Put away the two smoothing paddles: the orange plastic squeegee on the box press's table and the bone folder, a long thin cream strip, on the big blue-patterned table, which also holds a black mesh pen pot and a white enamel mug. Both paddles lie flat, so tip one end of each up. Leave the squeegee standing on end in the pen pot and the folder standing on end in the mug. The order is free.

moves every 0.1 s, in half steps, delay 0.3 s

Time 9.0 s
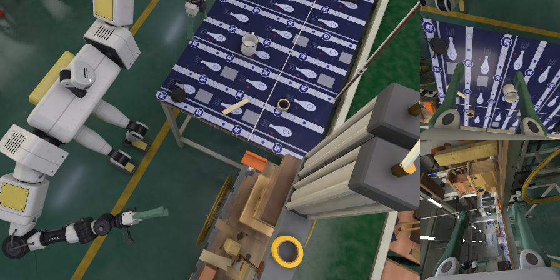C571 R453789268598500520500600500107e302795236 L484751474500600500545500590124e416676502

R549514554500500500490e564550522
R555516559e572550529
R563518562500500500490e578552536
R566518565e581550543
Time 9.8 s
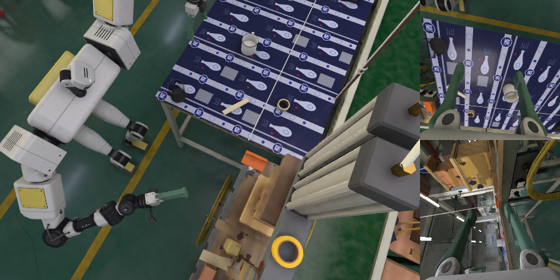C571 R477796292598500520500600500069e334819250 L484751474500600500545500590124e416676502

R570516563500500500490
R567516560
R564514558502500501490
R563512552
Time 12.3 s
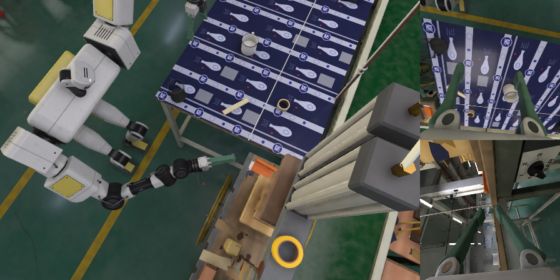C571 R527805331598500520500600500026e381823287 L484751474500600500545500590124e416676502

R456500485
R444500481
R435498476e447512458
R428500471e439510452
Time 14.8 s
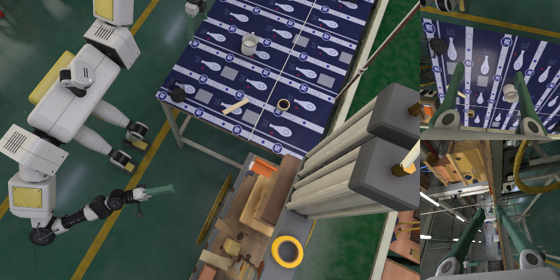C571 R457804294598500520500600500026e311815248 L484752474500600500545500590124e416676502

R500480500e497488510 Le506488512
R500480500e497486510 Le506488515
R500474500e497480510 Le508486516
R500470500e497478510 L500502500e508486516
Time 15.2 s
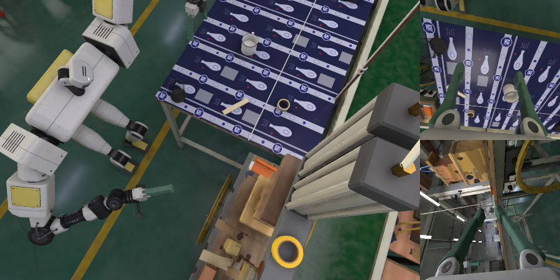C571 R457800294598500520500600500026e311813249 L484751474500600500544500590124e417675504

R500466500e497474510 L500502500e508484519
R500464500e498470509 Le509482517
R500460500e498468509 Le509480517
R500460500e498466509 Le509480517
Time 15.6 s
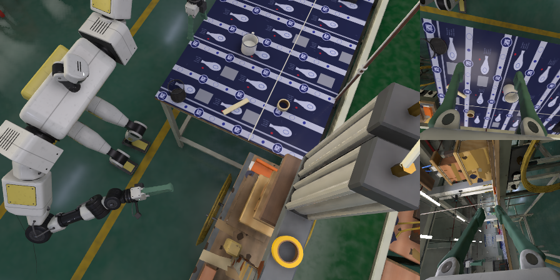C571 R457794294598500520500600500026e310808251 L484752474500600500545500590124e418671507

R500460500e499464507 Le511480519
R500458500e499466507 Le510480516
R500456500e499466507 Le509480515
R500458500e501466506 Le510480513
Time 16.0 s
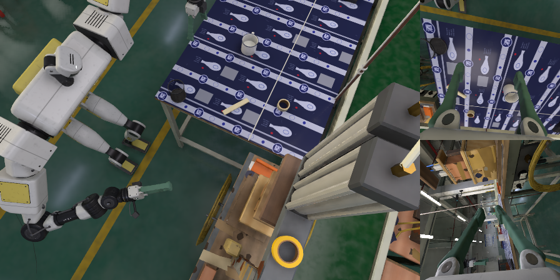C571 R457786294598500520500600500026e310803253 L484752474500600500544500590124e420668510

R500458500e501466506 Le510482513
R500458500e501466506 Le510482513
R500460500e501466506 Le510480510
R500464500e499466507 Le510480510
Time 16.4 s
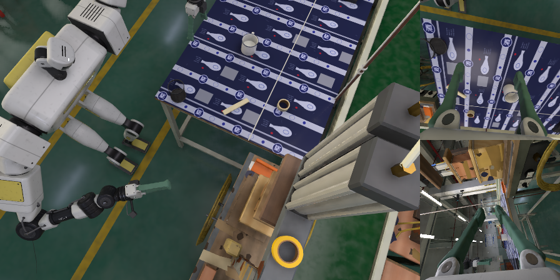C571 R457776294598500520500600500026e310795254 L484752474500600500545500590124e422663513

R500466500e498466509 Le510480510
R500468500e499470507 Le508480509
R500474500e499476507 L500498500e508484506
R500478500e499480504 Le506488505
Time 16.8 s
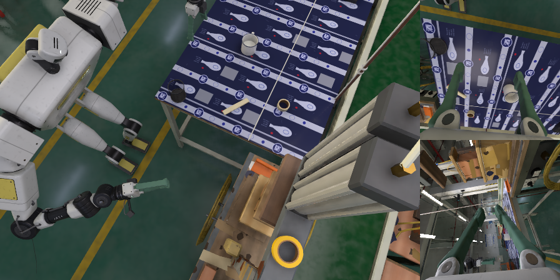C571 R457766294598500520500600500026e310786256 L484752474500600500545500590124e425657516

R500482500e500484503 Le503490505
R500486500e501490506 Le502492504
R500490500e501494506
R500494500e500498503
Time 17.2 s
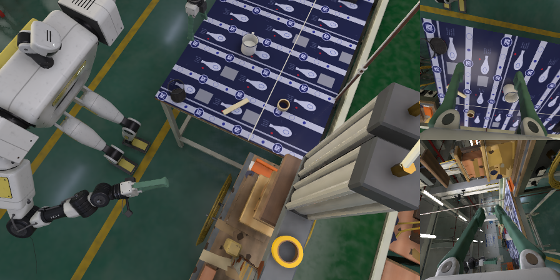C571 R457761294598500520500600500026e309781257 L484752474500600500545500590124e427654517

Re500502503
hold
hold
hold
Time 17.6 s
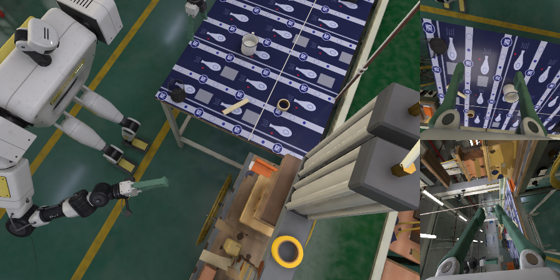C571 R457760294598500520500600500026e309781258 L484752474500600500545500590124e427654517

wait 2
L500500503498502499500
L503500505498506499500
L505500507497508498500
L505500507498510496500
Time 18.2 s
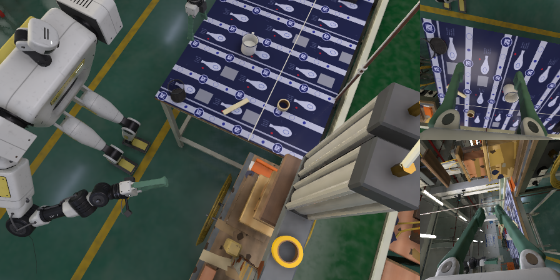C571 R457760294598500520500600500026e309781258 L484752474500600500545500589124e427654517

L507500508497512495500
L508502509495514493500
L508504509495516493500
L510504510495518493500
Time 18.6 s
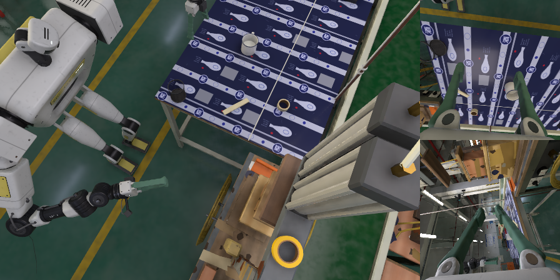C571 R457760294598500520500600500026e309781258 L485752476503600497552501586124e425655520

L511504511496520492500
L511504511496522489500
L511506509496524489500
L512508507496526489500
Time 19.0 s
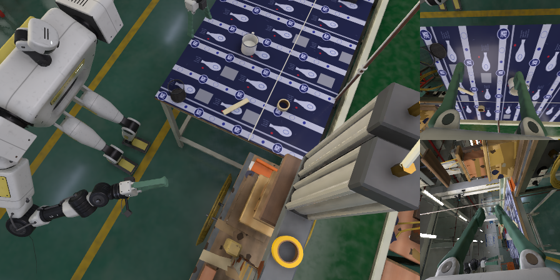C571 R457760294598500520500600500026e309781258 L488753478508599493563501578124e422659525

L515508507494528488500
L516510505496530486500
L518510504497532485500
L517510501495534483500
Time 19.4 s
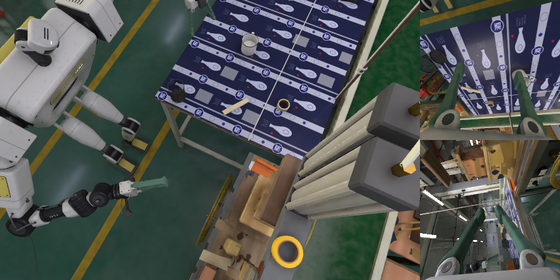C571 R457760294598500520500600500026e309781258 L490754480514598486577498563124e419665530

L518512496496534482500e486540527
L519514495498536480500e492546527
L520514490498538480500e493542522
L522514485499538479500e495542519
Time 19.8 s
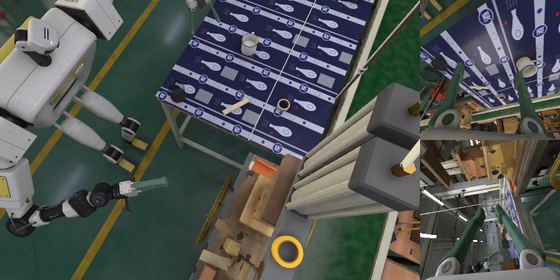C571 R457760294598500520500600500026e309781258 L494756480520596480589491545124e416669534

L523514480500538477500e499546517
L523512477501540476500e500546516
L524510473503542474500e504550514
L525510469504542472500e507548511
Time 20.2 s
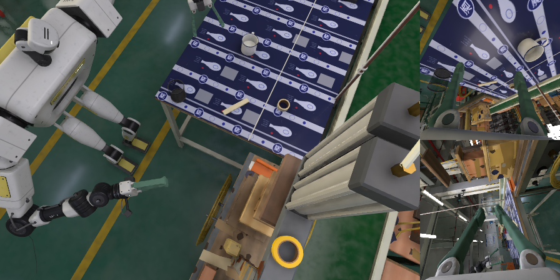C571 R457760294598500520500600500026e309781258 L499760477529591470596474514124e415682540

L526508464505542471500e511546506
L525508459505542471500e513544503
L525506456508542471500e517542501
L524504453509542469500e520540498
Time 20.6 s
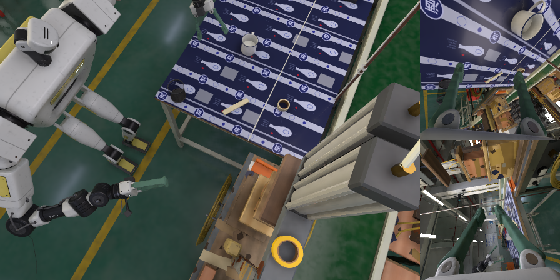C571 R457760294598500520500600500026e309781258 L504762470536585462588455482124e417692543

L522502449509542469500e522538495
L521502448512542469500e523532493
L519498446513540467500e525530491
L517496442513540467500e526528490
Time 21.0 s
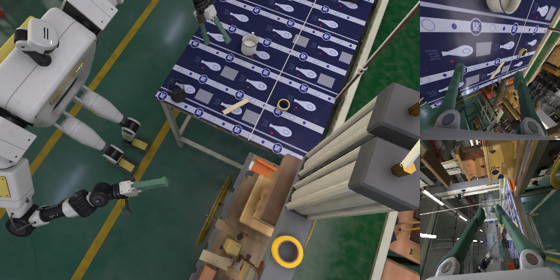C571 R457760294598500520500600500026e309781258 L509763461541580456568441457124e420700543

L517494442513540467500e526522490
L513496444516538467500e526520487
L513492444516538467500
L511490445516536467500
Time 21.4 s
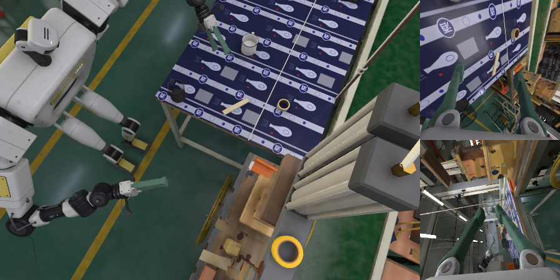C571 R457760294598500520500600500026e309781258 L513763449545574450535434433124e426707540

Re502500501 L509488446516534467500e525510484
L507488447515534468500e525504484
R500500500 L509482441518538464500e530504481
L508484445520534465500e530504481
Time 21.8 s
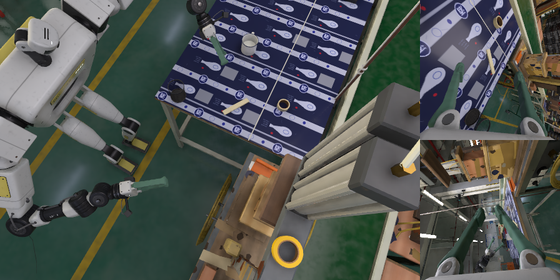C571 R457760294598500520500600500026e309781258 L516761437548569446499439421124e432711537

L504486452516528470500e525502481
L503484457514526473500e522502482
L503484461515524474500e522496485
L501486463514522476500e520494485
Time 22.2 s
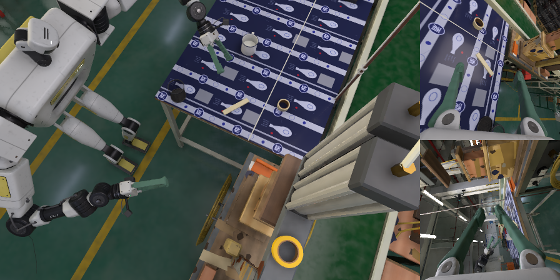C571 R457760294598500520500600500026e309781258 L518757424550564442462457418124e439713532

L502484466514520476500e517494488
L500486467513520477500e516496487
L501486473510518480500e514496486
L500490477511514483500e513496490
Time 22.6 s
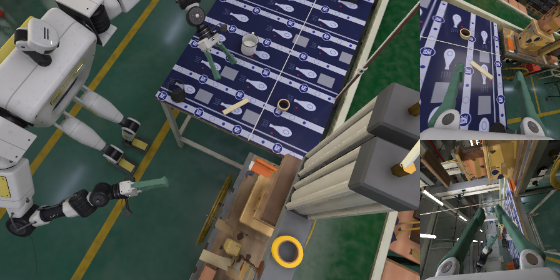C571 R457760294598500520500600500026e309781258 L518754416552561441441476423124e444712528

L500490480510512485500e511494489
L501490483508510486500
L501492486506510489500
L500494490505508491500
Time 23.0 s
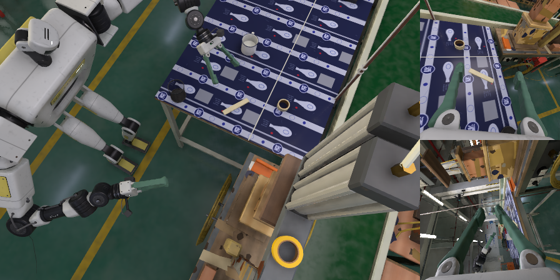C571 R457760294598500520500600500026e310781258 L518752410554559439430491429124e447710526

L501494493503504492500
L499496494502502497500
L500498497501502498500
hold
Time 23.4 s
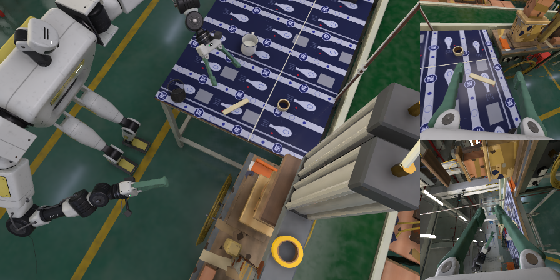C571 R457760294598500520500600500026e309781258 L518750408554557439426499433124e448710524

hold
L500500500500500500493
L501502496
L500506490498498499485
L499512482
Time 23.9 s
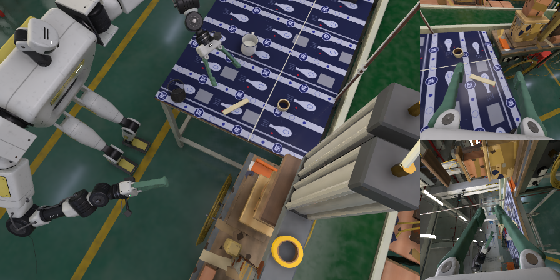C571 R457760294598500520500600500026e309781258 L518750408554557439425500434124e448710524

L500518474498498499491
L503524464497496498500e521502473
L503526454497494495492
L505530445497494495500
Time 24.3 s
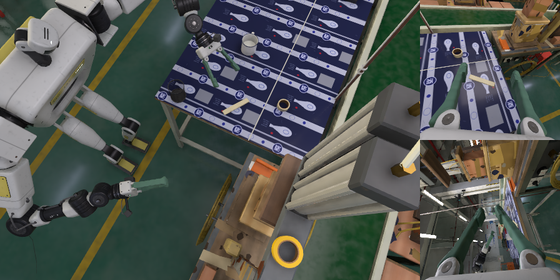C571 R457760294598500520500600500026e309781258 L518751405555557439426500433109e450711523

L506538441495494496492
L508540435497492495500
L510542429495492493493
L514542424493492492500
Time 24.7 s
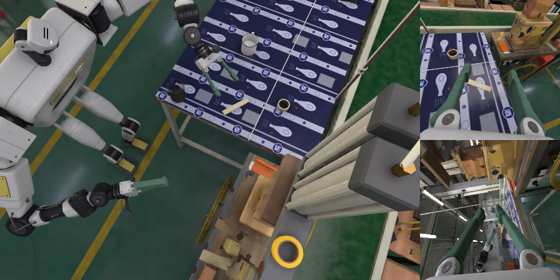C571 R457760294598500520500600500026e309781258 L519758394559554440428500430091e458714513

L517542424493490492492e537534430
L519542424495490493500e535534423
L521542425493492492492
L523540426493492492500
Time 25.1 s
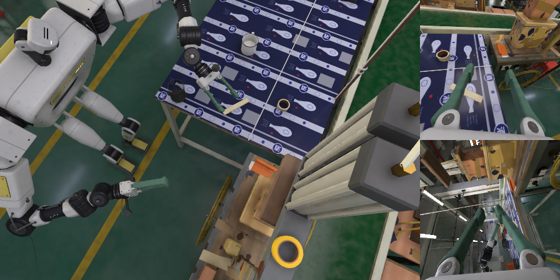C571 R457760294598500520500600500026e309781258 L522767378565549442433501426077e466721498

L526538431493490492492
L528536433495490491500
L530536437495492491492
L530532442495492493500
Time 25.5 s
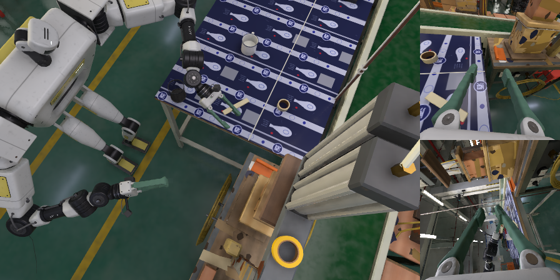C571 R457760294598500520500600500026e309781258 L527776361571543444438501421062e472731482

L531528448495492493493e505520430
L527526453495494493500e502514436
L526522457495494493500
L526520464497494495500
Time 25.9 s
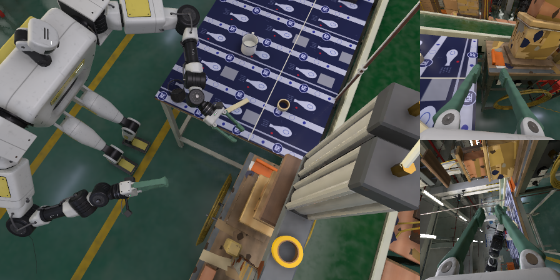C571 R457760294598500520500600500026e309781258 L534784348577537448444501417046e473737465

L525516469495496496500
L521512476497496498500
L518512481500498497497
L515510484
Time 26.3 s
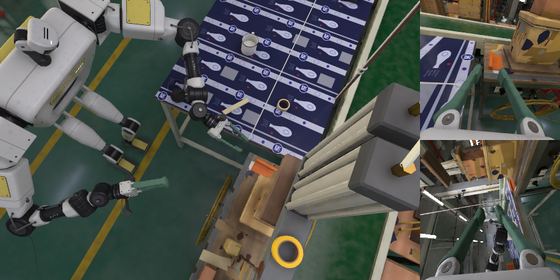C571 R457760294598500520500600500026e309781258 L539789339580533450447500415042e473741454

L513510487498500499500
L511508493
L507506495
L504502495
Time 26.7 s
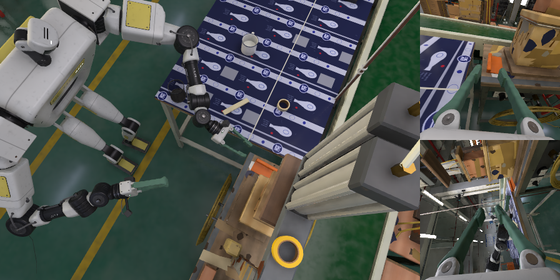C571 R457760294598500520500600500026e309781258 L543792335582531451448500414039e472743448

L502502497
hold
hold
hold
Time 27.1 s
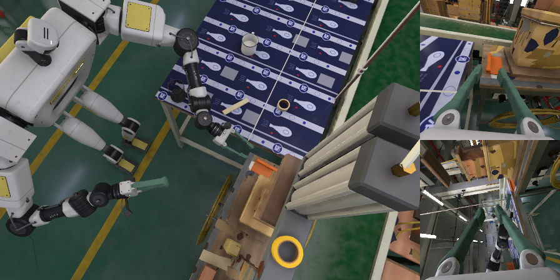C571 R457760294598500520500600500026e309781258 L544793333582531451449500414039e472743447

L503500500
L505502497
L511506493
L515510491500500500497
L519512489
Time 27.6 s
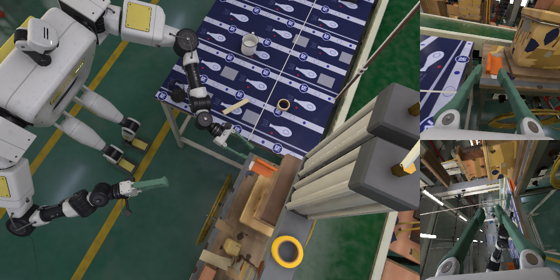C571 R457760294598500520500600500026e309781258 L545793333582531451449500414039e471743446

L523514487500500500496
L526514487
L525516484
L524516486
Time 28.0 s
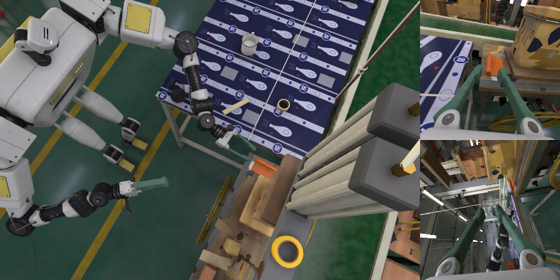C571 R457760294598500520500600500026e309781258 L549795331582531451449500414035e470745442

L521516486
L520512490
L516510492
L512506494
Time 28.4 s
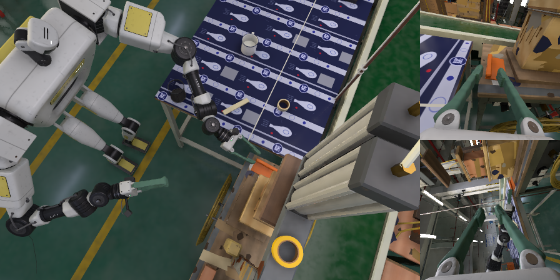C571 R457760294598500520500600500026e309781258 L554798328582531451449500414035e469746437

L507504495
L504502498
hold
hold
